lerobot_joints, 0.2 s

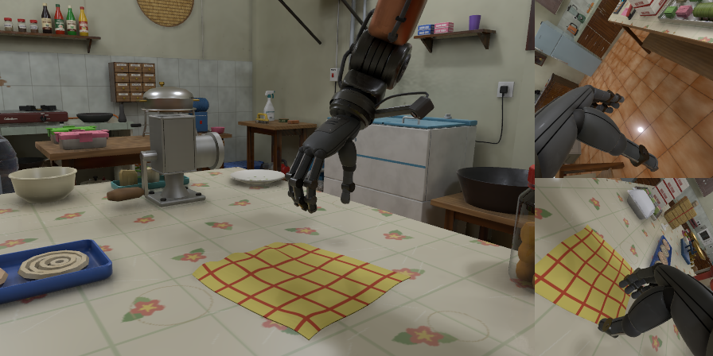R joints 111 26 11 106 -132 -49 39, 47 -576 82, -1 1 -100, 100 1 -1, 52, tips 12 7 104, 18 71 105, 3 72 105, -11 73 102. L joints -43 51 -35 81 -11 26 28, 614 -6 243, 0 0 -100, -100 0 0, 81, tips 13 10 103, 18 -89 104, 3 -89 105, -11 -90 102. Torso joints 107. Camera 437 -160 232, -56 -80 -21, -82 57 1
{"right_j1.pos": 111.1, "right_j2.pos": 26.2, "right_j3.pos": 11.5, "right_j4.pos": 106.4, "right_j5.pos": -131.8, "right_j6.pos": -49.2, "right_j7.pos": 38.9, "right_grip.pos": 65, "right_thumb_x.pos": 12.3, "right_thumb_y.pos": 7.0, "right_thumb_z.pos": 104.4, "right_index_x.pos": 17.5, "right_index_y.pos": 71.5, "right_index_z.pos": 105.4, "right_middle_x.pos": 3.4, "right_middle_y.pos": 71.7, "right_middle_z.pos": 105.0, "right_ring_x.pos": -10.6, "right_ring_y.pos": 72.6, "right_ring_z.pos": 102.2, "left_j1.pos": -43.2, "left_j2.pos": 50.7, "left_j3.pos": -34.6, "left_j4.pos": 80.5, "left_j5.pos": -10.7, "left_j6.pos": 26.3, "left_j7.pos": 28.0, "left_grip.pos": 100, "left_thumb_x.pos": 12.6, "left_thumb_y.pos": 10.3, "left_thumb_z.pos": 103.3, "left_index_x.pos": 17.8, "left_index_y.pos": -89.0, "left_index_z.pos": 104.3, "left_middle_x.pos": 3.4, "left_middle_y.pos": -89.5, "left_middle_z.pos": 105.3, "left_ring_x.pos": -10.6, "left_ring_y.pos": -90.1, "left_ring_z.pos": 102.1, "t1.pos": 106.8}

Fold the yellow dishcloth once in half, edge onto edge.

{"right_j1.pos": 108.3, "right_j2.pos": 28.5, "right_j3.pos": 8.1, "right_j4.pos": 101.3, "right_j5.pos": -137.1, "right_j6.pos": -55.7, "right_j7.pos": 35.4, "right_grip.pos": 65, "right_thumb_x.pos": 12.3, "right_thumb_y.pos": 7.4, "right_thumb_z.pos": 104.5, "right_index_x.pos": 17.5, "right_index_y.pos": 71.7, "right_index_z.pos": 105.4, "right_middle_x.pos": 3.3, "right_middle_y.pos": 71.8, "right_middle_z.pos": 105.0, "right_ring_x.pos": -10.6, "right_ring_y.pos": 72.4, "right_ring_z.pos": 102.2, "left_j1.pos": -43.2, "left_j2.pos": 50.7, "left_j3.pos": -34.7, "left_j4.pos": 80.7, "left_j5.pos": -10.7, "left_j6.pos": 26.0, "left_j7.pos": 28.0, "left_grip.pos": 100, "left_thumb_x.pos": 12.6, "left_thumb_y.pos": 10.3, "left_thumb_z.pos": 103.3, "left_index_x.pos": 17.8, "left_index_y.pos": -89.0, "left_index_z.pos": 104.3, "left_middle_x.pos": 3.4, "left_middle_y.pos": -89.5, "left_middle_z.pos": 105.3, "left_ring_x.pos": -10.6, "left_ring_y.pos": -90.1, "left_ring_z.pos": 102.1, "t1.pos": 107.8}
